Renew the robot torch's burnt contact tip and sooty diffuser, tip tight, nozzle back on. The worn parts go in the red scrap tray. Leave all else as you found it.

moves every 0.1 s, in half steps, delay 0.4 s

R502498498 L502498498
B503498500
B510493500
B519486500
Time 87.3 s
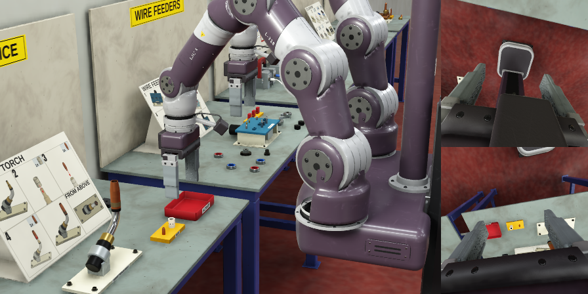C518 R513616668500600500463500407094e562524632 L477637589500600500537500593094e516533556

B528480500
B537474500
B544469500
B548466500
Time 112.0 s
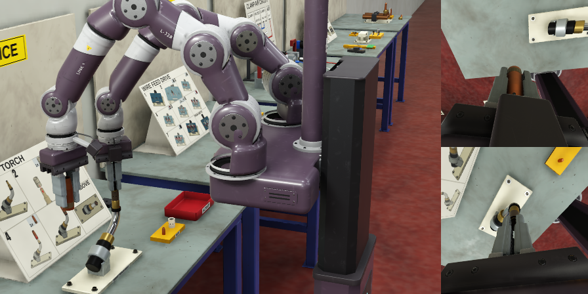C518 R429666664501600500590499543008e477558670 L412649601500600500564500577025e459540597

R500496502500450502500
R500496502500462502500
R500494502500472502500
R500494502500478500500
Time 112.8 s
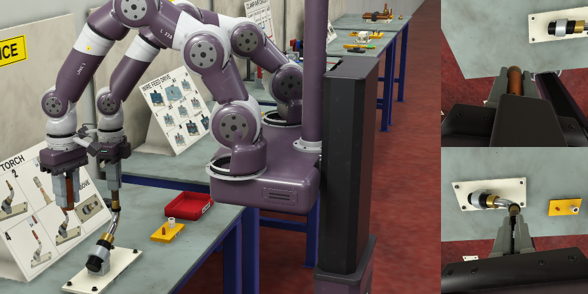C518 R429666664500600500524500597008e477558670 L412649601500600500564500577025e459540597

R500496502500500502515
R500498502500502502509
R504500502500512500500e494496501
R506500501500524500500
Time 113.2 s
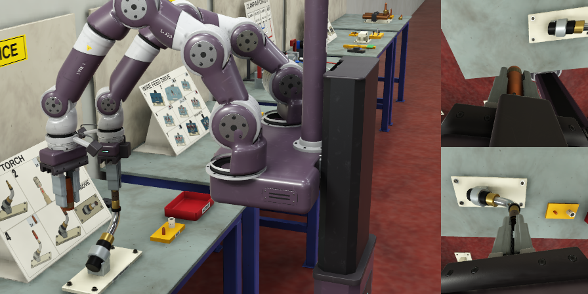C518 R429666664501600500517500599008e477558670 L412649602500600500564500577025e459540597

R504500502500538500500
R504500502500550500500
R502496500500564500500
R504498500500576500500
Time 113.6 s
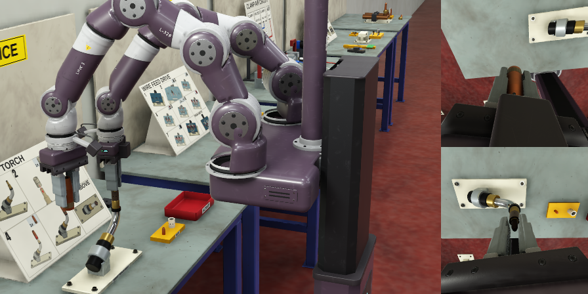C518 R429666664500600500523500597017e476557670 L412649601500600500564500577025e458539597

R504498502500590500500
R504498502500602500500
R504498502500606500500
R504498502500606500500
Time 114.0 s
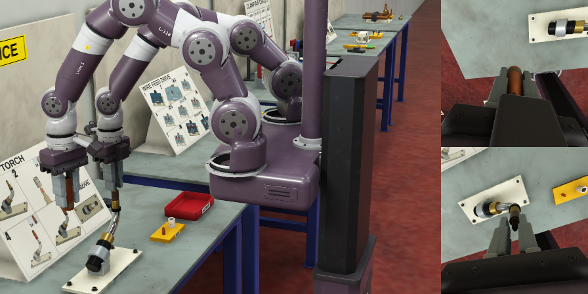C518 R429666664500600500561500579017e476557670 L412649601500600500564500577025e458539597

R502498502500606500500
R502498502500608500500
R502498502500608500500
R502498500500606500500
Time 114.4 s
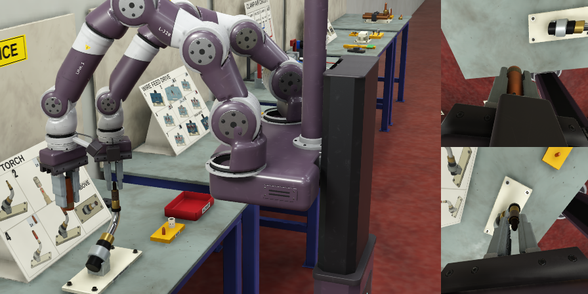C518 R429666664500600500599500515017e476557670 L412649601500600500564500577025e458539597

R504498500500606500500
R504498500500606500500
R502496502500606500500
R502498502500606500500
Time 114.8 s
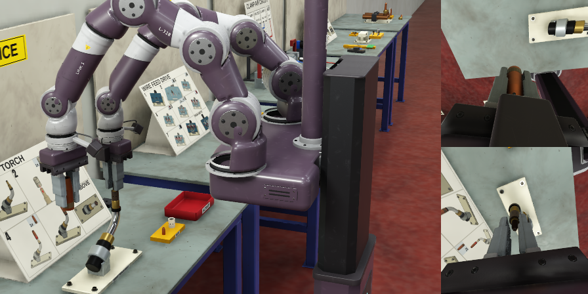C518 R429666664500600500578500438017e476557670 L412649601500600500564500577025e458539597

R502498502500606502500
R502498502500606502500
R502498500500608500500
R502498500500608500500
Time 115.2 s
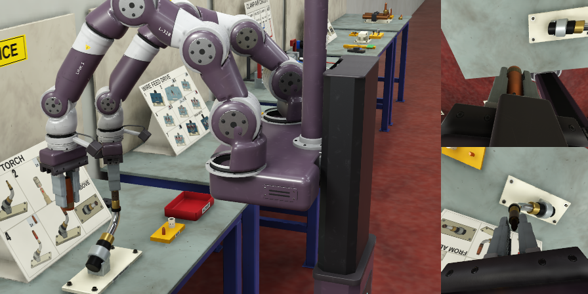C518 R429666664501600500509500400017e476557670 L412649601500600500564500577025e458539597

R502498502500606500500
R502498502498606500500
R504498502500606502500
R504498502500606502500
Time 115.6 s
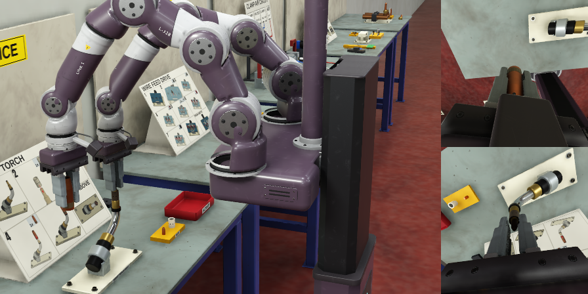C518 R429666664500600500433500426017e476557670 L412649601500600500564500577025e458539597

R504498502500606500500
R502498502500606500500
R502498500500596500500
R504498500500584500500
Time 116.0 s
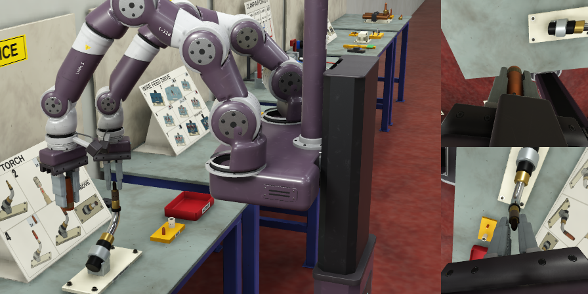C518 R429666664500600500400500497017e476557670 L412649601500600500564500577025e458539597

R504498502500568502500
R504498502500556502500
R502498502500542500500
R502498502500530500500
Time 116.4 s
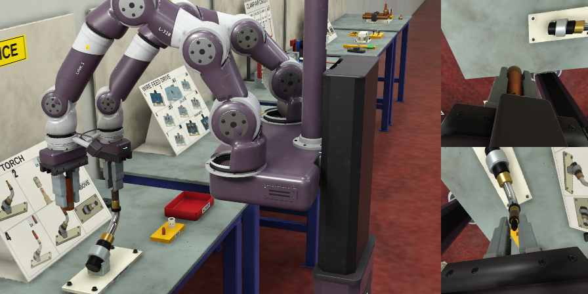C518 R429666664500600500425500566017e476557670 L412649601500600500564500577025e458539597

R502500502500516500500
hold
hold
hold
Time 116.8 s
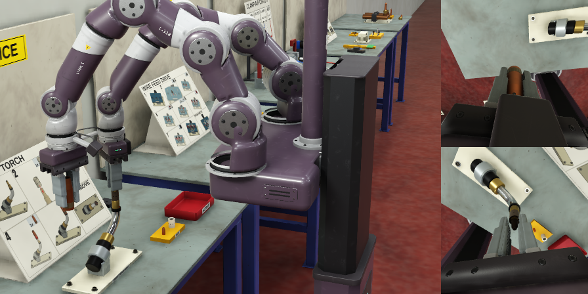C518 R429666664500600500456500590017e477557670 L412649601500600500564500577025e458539597

R504496502500500500483
hold
R502498502
hold
hold
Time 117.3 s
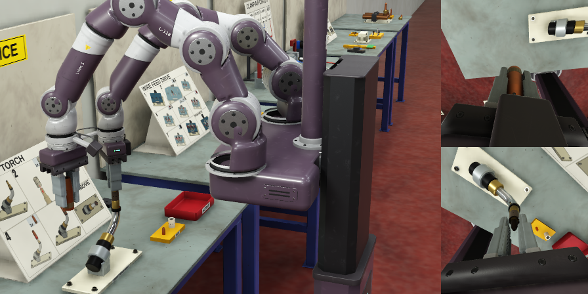C518 R429666664500600500461500592017e476557670 L412649601500600500564500577025e458539597

hold
R502498502500486502500
R502496502500474502500
R502496502500472500500
R502496502500470500500
R502496502500462500500
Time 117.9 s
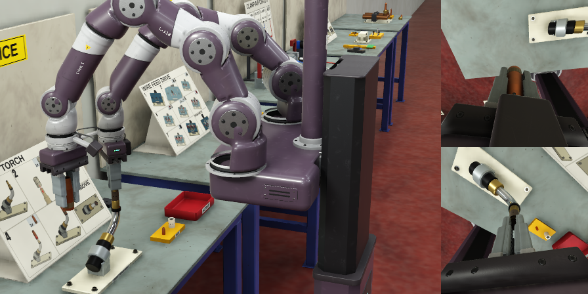C518 R429666664500600500461500592008e477557671 L412649601500600500564500577025e458539597

R502496502500452500500
R502496500500440500500
R502496500500428500500
R502498500498414500500
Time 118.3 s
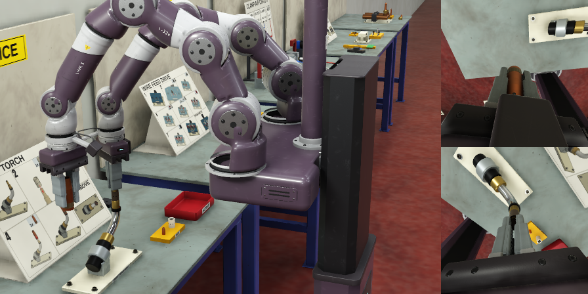C518 R429666664500600500442500582008e477557671 L412649601500600500564500577025e458539597

R502498500498402500500
R502498500500398500500
R502498500500398500500
R502498500498398500500
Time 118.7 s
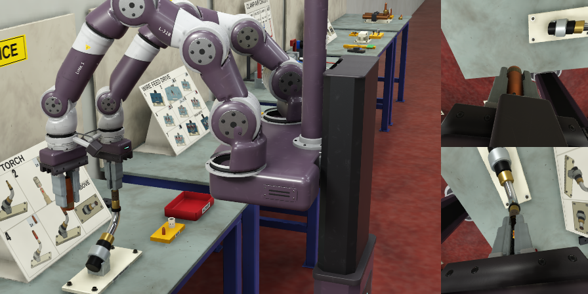C518 R429666664500600500412500548008e477557670 L412649602500600500564500577025e458539597

R502498500500398500500
R504498500500398500500
R504498500500398500500
R504498500500396500500
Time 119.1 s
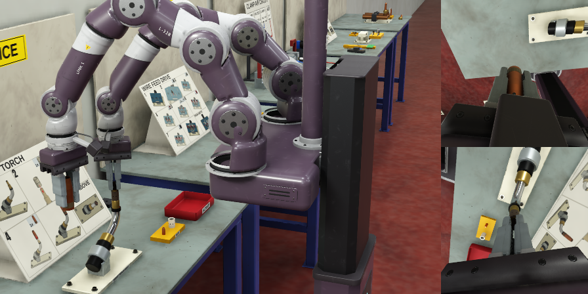C518 R429666664500600500401500483008e477557670 L412649601500600500564500577025e458539597

R504498502500396498500
R504498502500398498500
R504498502500398500500
R504498502500398500500
